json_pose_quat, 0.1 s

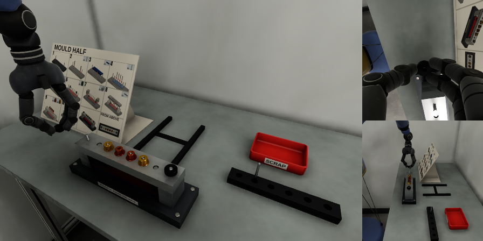R 569 108 122, 0 -1 -100, 97 -23 0, 16, tips 0 -20 176, 15 20 177, -15 17 177. Base. Camera 319 -419 435, 74 40 -54, 48 -88 -1
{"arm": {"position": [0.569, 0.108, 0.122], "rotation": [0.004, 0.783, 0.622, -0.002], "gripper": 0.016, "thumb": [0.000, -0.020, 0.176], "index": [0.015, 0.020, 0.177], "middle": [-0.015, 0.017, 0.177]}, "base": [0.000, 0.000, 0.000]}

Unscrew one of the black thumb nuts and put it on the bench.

{"arm": {"position": [0.569, 0.112, 0.070], "rotation": [0.002, 0.784, 0.621, 0.001], "gripper": 0.001, "thumb": [0.000, -0.007, 0.171], "index": [0.015, 0.010, 0.174], "middle": [-0.015, 0.010, 0.175]}}
